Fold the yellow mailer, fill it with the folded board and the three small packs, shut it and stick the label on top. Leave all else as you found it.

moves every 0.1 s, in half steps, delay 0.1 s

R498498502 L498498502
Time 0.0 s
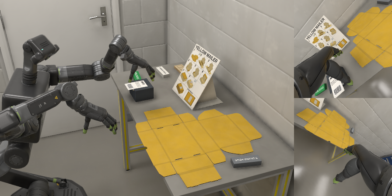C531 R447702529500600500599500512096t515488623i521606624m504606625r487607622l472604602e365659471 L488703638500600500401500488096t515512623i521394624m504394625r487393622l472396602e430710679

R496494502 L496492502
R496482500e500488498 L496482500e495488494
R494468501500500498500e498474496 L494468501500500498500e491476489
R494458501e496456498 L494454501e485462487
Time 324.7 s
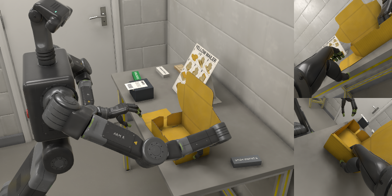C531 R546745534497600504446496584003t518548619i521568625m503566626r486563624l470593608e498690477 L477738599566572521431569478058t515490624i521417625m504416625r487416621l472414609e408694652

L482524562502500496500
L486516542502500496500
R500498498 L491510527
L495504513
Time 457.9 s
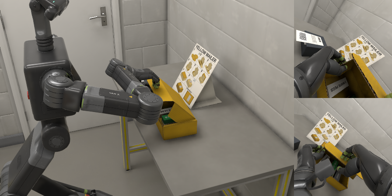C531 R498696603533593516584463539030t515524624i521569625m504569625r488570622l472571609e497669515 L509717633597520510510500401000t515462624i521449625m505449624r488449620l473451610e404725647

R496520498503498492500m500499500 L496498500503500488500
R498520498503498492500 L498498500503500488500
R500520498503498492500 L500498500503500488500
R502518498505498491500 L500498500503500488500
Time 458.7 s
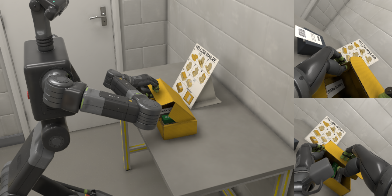C531 R498702603545587522578450538030t515524624i521569625m504570625r488570622l472571609e495674513 L509717633599505511510503401000t515463624i521449625m505449624r489450620l473451610e402725647

R502520502503500492500 L498498498503500488500e488508479
R502518502503500494500 L500496498501500488500e471520452
R502516500504500496500 L498500498501500492500e466524439
R502510500 Le471516447
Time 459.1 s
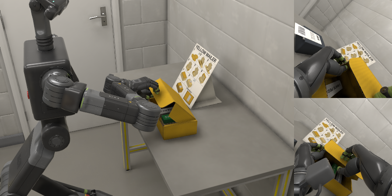C531 R499705603550583524575444537031t515524624i521569625m504570625r488570622l472571609e494676512 L509717633599497511511504401000t515463624i521449625m505449624r489450620l473451610e400727643

Le480510464
R502504502500500500500 L498498500500500498500
Rm500498500
hold
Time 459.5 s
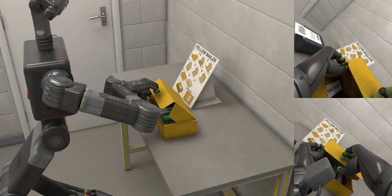C531 R499706603552582525574443536030t515524624i521569625m504570625r488570622l472571609e494677512 L509717633599496511511505401000t515463624i521449625m505449624r489450620l473451610e395729635

Lt506481493i499506498m500503499
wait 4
Rm501499501
L498494498
hold
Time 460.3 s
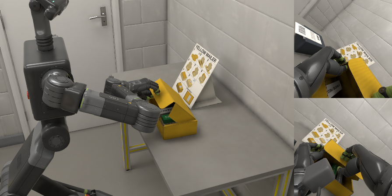C531 R499706603552582525573442536030t515524624i521569625m504569625r488570622l472571609e494677512 L509717634599495511511505401000t515462624i521449625m504449624r489450620l473451610e395729635

hold
hold
R500498500498500502500t500495500i500505500m500506500r500506500l500506500
R498492500498500504500t500489500i500511500m499512500r500511500l500512500
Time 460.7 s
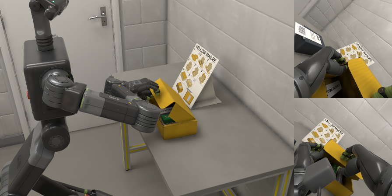C531 R500706603552582525574443536030t515524624i521570625m505569626r488570622l472572609e494677512 L509717633599495511511505401000t515462624i521449625m504449624r489450620l473451610e395729635

R500482500497504508500t500485500i500515500m499515500r500515500l501515500
R500476498495506515500t500487500i500512500m499519499r500512500l501511499
R502466498492508519500i500507500m500518499
R504462498490508521500m500513499l500502500e509470515
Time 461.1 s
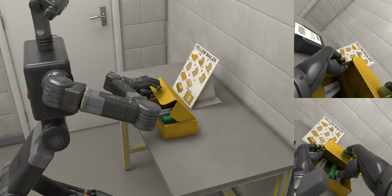C531 R499702603547586521578449535064t515508625i521586625m504588625r487586622l473588609e495675513 L509716633599495511511505401000t516462624i521448625m504449624r489450620l473451610e395729635

R508458499490510523500m500503500
R516456500490510525500m500494501
R524458504490510525500m500492501
R533462505490510525500m500494501
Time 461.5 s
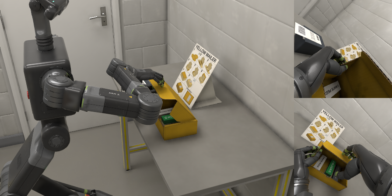C531 R501695602533594513588465533068t515506624i521587625m504592625r487588622l473590609e496670516 L509716633599495511511505401000t516462624i521448625m504449624r489450620l473451610e395729635

R535472507492508523500
R535484509494508521500
R537496509496506516500
R539502508497506514500e503490506 Lt503482493i499508497
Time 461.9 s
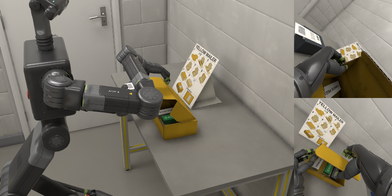C531 R508690604518598506594481529066t515506624i521587625m504588626r487588622l473589609e497666519 L509716633599495511511505401000t517462624i521448625m504449624r489450620l473451610e395729635

R535506507497504510500
R529506507497502508500
R523506506499502506500t501505500
R515504505
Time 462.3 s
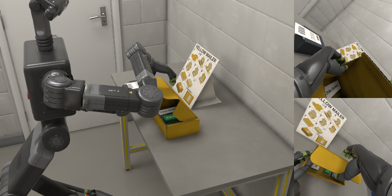C531 R514692605510599503596489527071t513501624i521587625m504588626r487588622l473589609e497665520 L509716633599495511511505401000t516462624i521448626m504449624r489450620l473451610e395729635

Rt503508501
Rt503508501
Rt504509501
Rt504510501
Rt505510501
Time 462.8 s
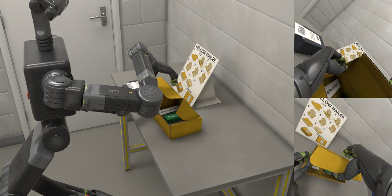C531 R515692605509600503596490527070t513502624i521587625m504588626r487588622l473589609e497665521 L509716633599495511511505401000t517462624i521448626m504449624r489450620l473451610e396729635

R500500500500500500500t505511501
R496500500t505511500 Lt502482493
R492496499500498500500t505510500
R486490497500496500500t506509500
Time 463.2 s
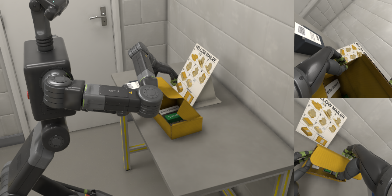C531 R515692605509600502596491527067t513506624i521587625m504588626r487588622l473589609e497665520 L509716634599495511511505401000t517462624i521448626m504449624r489450620l473451610e396729635

R486482497500494500500
R490474501500494498500
R498474502500494498500t501501500
R505478506500494500500t498495500
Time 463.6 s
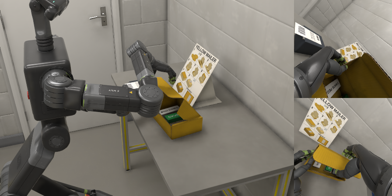C531 R513689605509600503595491530059t519514624i521587625m504588626r487588622l473589609e498664520 L509716634599495511511505401000t516462624i521448626m504449624r489450620l473451610e395729635

R513486505500494500500t496493500 Lt501482493
R519492506
R516498504500498500500t498497500
R513500505
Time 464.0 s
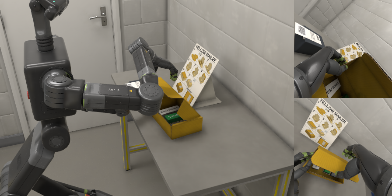C531 R515687606509600503594491534065t516508625i521587625m504588626r487588622l473589609e498662520 L509716633599495511511505401000t516462624i521448626m504449624r489450620l473451610e395729635

R506500501500498500500
hold
R500498500
hold
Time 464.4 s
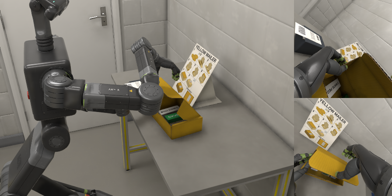C531 R517687607508600503593491535066t515507625i521587625m504588626r487588622l473589609e498662520 L509716633599495511511505401000t516462624i521448626m504449624r489450620l473451610e395729635

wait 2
R500500500
R502502502500498500500
R502508504500496500500
R504512504500494500500 Lt500482493
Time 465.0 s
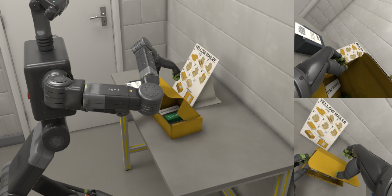C531 R518687607508600503593491536066t515507625i521587625m504588626r487588622l473589609e498662520 L509716633599495511511505401000t516462624i521448626m504449624r489450620l473451610e395729635

R502516502500492500500
R500516500
R496518498500496500500
R494522497
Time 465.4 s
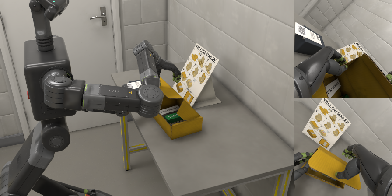C531 R518691608508600503591491540066t515507625i521587625m504588626r487588622l473589609e498664519 L509716633599495511511505401000t516462624i521448626m504449624r489450620l473451610e395729635

R492522497
R492522497e497508492
R494522497t499499500
R496522498
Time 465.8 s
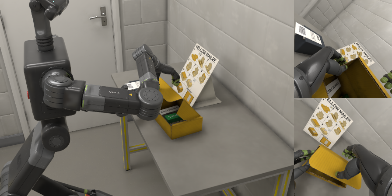C531 R517695607508600503591491540065t515507625i521587625m504588626r487588622l473589609e497666518 L509716633599495511511505401000t515462624i521448626m504449624r489450620l473451610e395729635

R496524498t500498500
R498524500
R498524500
R500522500t500498500
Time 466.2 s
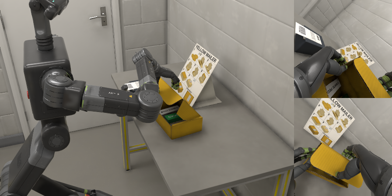C531 R517700607508600503591492540066t515507625i521587625m504588626r487588622l473589609e497668518 L509717633599495511511505401000t515462624i521448626m504449624r489450620l473451610e395729635

R502520502
R504518502500500502500
R504514502498500502500m500499500
R502512500
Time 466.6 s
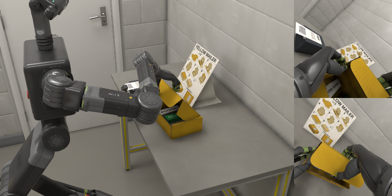C531 R518703608507600503591492540068t515505624i521588625m504588625r487588622l473589609e496670518 L509717633599495511511505401000t515462624i521448625m504449624r489450620l473451610e395729635

Rt500503500i500498500r500496500l500496500
Rt501508500i500496500m500498500r500495500l500495500
hold
Rr500499499
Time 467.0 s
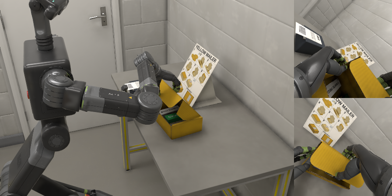C531 R518703608507600503591492540067t515506624i521588625m504588625r487586622l473585609e496670518 L509717633599495511511505401000t515462624i521448625m504449624r489450620l473451610e395729635

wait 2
Rt500504500i500498500m500499500r500499500
Rt500503500
Rt500502500i500499500
Rt500502500m500499500
Rt500501500
Lt501491497i500504499m500502499r500501499
Lt501500500i500501500m500501500r500501500
Rt500501500 Lt500501500i500499500m500499500r500499500l500499500
Ri500499500 Lt500501500i500498500m500498500r500498500l500498500
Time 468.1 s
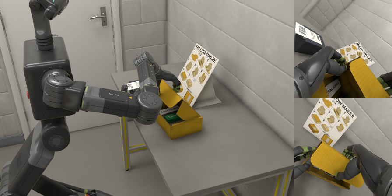C531 R518704608508600503591492540068t515505624i521588625m504588625r487586621l473584609e496671518 L509716634599495511511504401000t514464624i521448626m504448624r488450620l473451610e395729635

Lt500501500i500497500m500497500r500497500l500497500
Lt500502500i500497500m500497500r500497500l500496500
Lt501507500i500489500m500491501r500490501l499488500
Lt501508500i500488500m500489501r500490501l500487500
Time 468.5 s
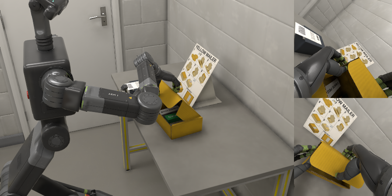C531 R518704607507600503591492540069t515504624i521588625m504588625r487585621l473584609e496671518 L509716633599495511511504401005t514466625i521445626m504445624r488447620l473447610e395729635

Lt501505500r499490501l500491500
Lt500502500l500493500
Lm500498500r499497500
hold
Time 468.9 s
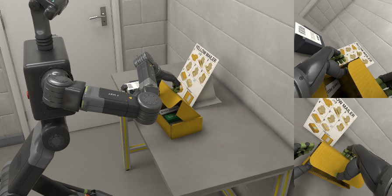C531 R518704607507600503591492540069t515504624i521588625m504588625r487585621l473584609e496671518 L509716633599495511511504401023t515472625i521434626m504435625r488435621l473434610e395729635

Lr500499500
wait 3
L498498498
L494498497
L483498494
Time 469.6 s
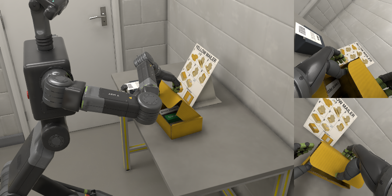C531 R518704607507600502591493540069t515504624i521588625m504588625r487585621l473584609e496671518 L509716633599495511511504401024t515473625i521433626m504434625r487433621l473432610e395729635

L473498491
L463498487
L452496484
L446496483
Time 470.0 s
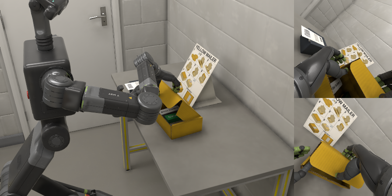C531 R518704607507600502591493540069t515503624i521588625m504588625r487585621l473584609e496671518 L503716631599495511511504401024t515473625i521433626m504434625r487433621l473432610e391729635

L446496485
L447496487
L447496489
L447496495e459498512
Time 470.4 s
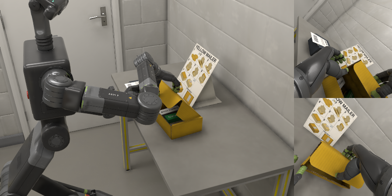C531 R518704607507600502591493540069t515503624i521588625m504588625r487585621l473584609e496671518 L492716628599495511511504401024t515473625i521433626m504434625r487433621l473432610e382730635

L446496501
L445494511
L444492519
L448492523
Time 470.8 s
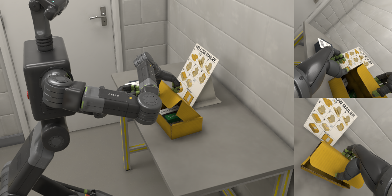C531 R518704607507600502591493540069t515503624i521588625m504588625r487585621l473584609e496671518 L481715629599495511511504401024t515473625i521433626m504434625r487433621l473432610e373729638

L458494522e441488494
L469496517e436492456
L481498510e451494454
L490498505
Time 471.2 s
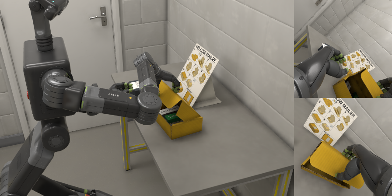C531 R518704607507600502591493540069t515503624i521588625m504588625r487585621l473584609e496671518 L473714633599495511511504401024t515473625i521433626m504434625r487433621l473432610e361726637

L498498502
hold
hold
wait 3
L504502500e509502509
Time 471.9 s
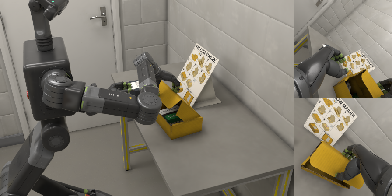C531 R518704607507600502591493540070t515503624i521588625m504588625r487585621l473584609e496671518 L472714633599495511511504401024t515473625i521433626m504434625r487433621l473432610e358726634

hold
hold
hold
R500502500t500506500i500498500
R500504500502500496500t500510501i500496501m500498500r500499500
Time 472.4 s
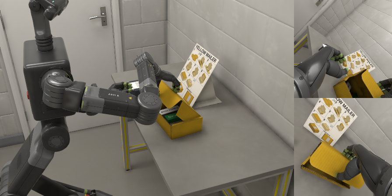C531 R518704607507600502591493540070t515503624i521588625m504588625r487585621l473584609e496671518 L472714633599495511511504401024t515473625i521433626m504434625r487433621l473432610e359726636

R498506500503500494500
R496510498505500489500t501510500i500495500m500497500l500499500
R496512498507500487500
R496514498507502487500r500499500e497510488
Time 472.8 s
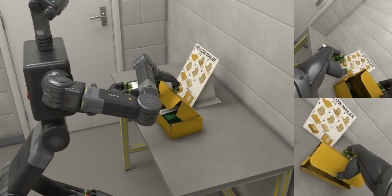C531 R517705607511599504591488540065t515507624i521587626m504587625r487585621l473584609e496672517 L472714633599495511511504401024t515473625i521433626m504434625r487433621l473432610e359726636

R494514497507502487500
R494514497507500485500
R494514497505500485500
R494512497505500487500t501508500i500495500m500496500r500499500l500498500
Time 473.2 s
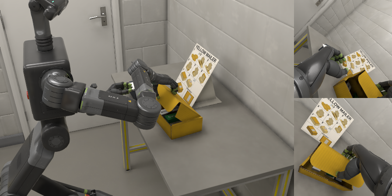C531 R516707607520598509590478539062t515508624i521585625m504586625r487584621l473583609e495674515 L472714633599495511511504401024t515473625i521433626m504434625r487433621l473432610e359726636

R496510496505500491500
Ri500495500l500498500
R500502500502500498500i500495500r500499500
hold
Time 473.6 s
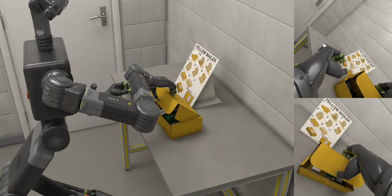C531 R515709606526596512588471538060t515509624i521585625m504585625r487584621l473581609e494677513 L472714633599495511511504401024t515473625i521433626m504434625r487433621l473432610e359726636

hold
Rr500499500
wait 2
R502502500500500498500
R502504500502500496500
R500506500503500494500
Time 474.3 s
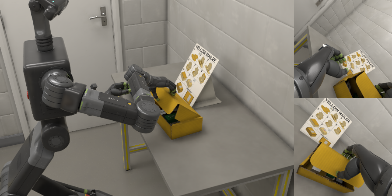C531 R516709606527596512588470538060t515509624i521584625m504585625r487583621l472581609e494677513 L472714633599495511511504401024t515473625i521433626m504434625r487433621l473432610e359726636

R500508500503500492500r500499500
R500510500505500489500t500507500
R500512500505500485500
R500514500507500485500
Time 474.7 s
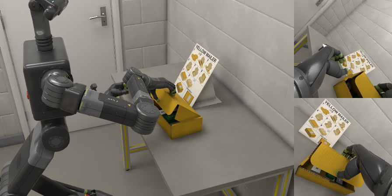C531 R515710606532594514586465537059t515510624i521583625m504584625r488582621l472581609e493679512 L472714633599495511511504401024t515473625i521433626m504434625r487433621l473432610e359726636

R498516500507502485500
R498516500507502485500e494512497
R498518498505500485500
R500514498505500487500t501508500i500496500m500497500r500499500l500498500
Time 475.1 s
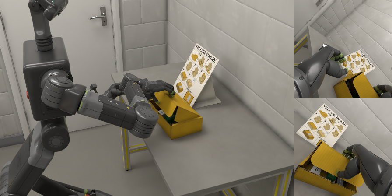C531 R515713606542589518582455535057t514511624i521582625m504583625r488582621l472581609e492682512 L472714633599495511511504401024t515473625i521433626m504434625r487433621l473432610e359726636

R498514498505500489500
R500510498503500492500
R500508500501500494500
R502504500
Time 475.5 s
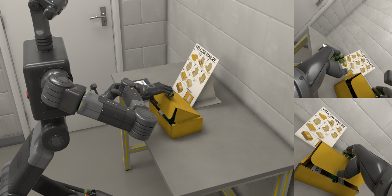C531 R514715606548585520578447534055t515512625i521582625m504583625r488582621l472579609e491684511 L472714633599495511511504401024t515473625i521433626m504434625r487433621l473432610e359725636

hold
hold
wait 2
R502502500502500498500
R502504500504500496500
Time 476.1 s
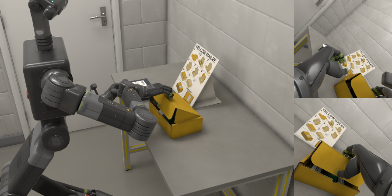C531 R514715606550584521577446533055t515513625i521582625m504582625r488581621l472579609e491684511 L472714633599495511511504401024t515473625i521433626m504434625r487433621l473432610e359725636

R500506500503500494500
R500508500505500491500
R500508498505500489500
R500508498505500487500
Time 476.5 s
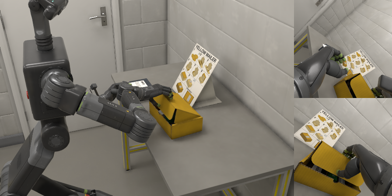C531 R514716606554581523575441532054t514513625i521582625m504582625r488581621l472579609e490686510 L472714633599495511511504401024t515473625i521433626m504434625r487433621l473432610e359725636

R500504498505500489500i500494500m501496500r500499500l500499500
R502504498503500494500
R502502500502500496500
hold
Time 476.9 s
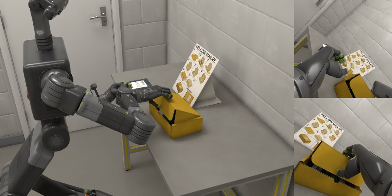C531 R514717606558577525571436530052t515514625i521581626m504581626r488581621l472578609e489688509 L472714633599495511511504401024t515473625i521433626m504434625r487433621l473432610e359725636

hold
R502500500
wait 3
R502502500
R502504500502500498500
R500506498502500496500
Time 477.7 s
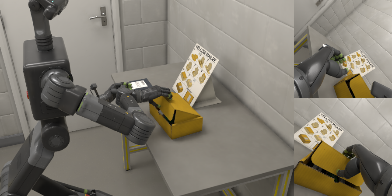C531 R514717606559577525570436530052t515514625i521581626m504581626r488581621l472578609e489688510 L472714633599495511511504401024t515473625i521433626m504434625r487433621l473432610e359725636

R498510498501500494500
R498512498503500492500
R498512498503500492500
R498512498503500494500e498506502
